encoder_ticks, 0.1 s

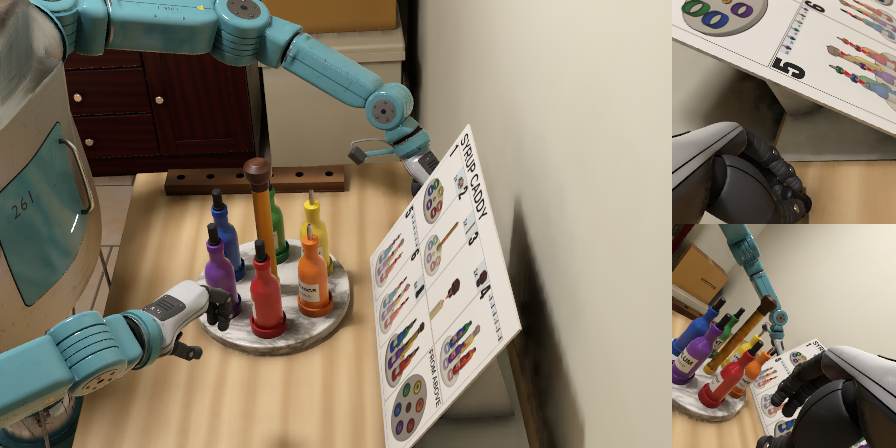R joints 79 72 -85 124 106 -25 -31, 422 -148 193, 16 38 -91, 38 83 41, 30, tips 15 24 124, 24 69 125, 6 69 125. L joints 78 38 -94 51 106 -31 -31, 653 311 27, 6 1 -100, -86 51 -4, 5, tips 15 -36 123, 24 -56 125, 6 -55 125. Torso joints 324. Base. Camera 789 -874 1026, -20 74 -64, 97 23 -4
2942,2862,1079,3460,3260,1758,1690,30,15,24,124,24,69,125,6,69,125,2933,2485,981,2623,3258,1690,1701,5,15,-36,123,24,-56,125,6,-55,125,324,0,0,2048

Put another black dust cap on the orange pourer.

2942,2862,1079,3460,3259,1758,1691,30,15,24,124,24,69,125,6,69,125,2963,2502,941,2654,3271,1696,1719,0,16,-46,121,23,-51,123,6,-51,122,324,0,0,2048
